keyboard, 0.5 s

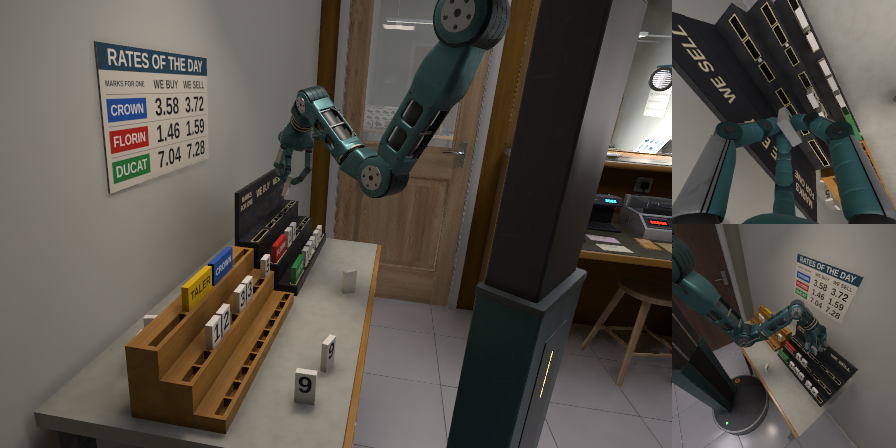R -114 258 1167, -18 97 14, 30 19 -94, 11, tips 0 -12 150, 16 9 152, -9 5 150. Base. Camera 503, 2 31 95, 100 -7 0

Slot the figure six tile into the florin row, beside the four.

> d22 f90 w9 i2 q1 l6 x11
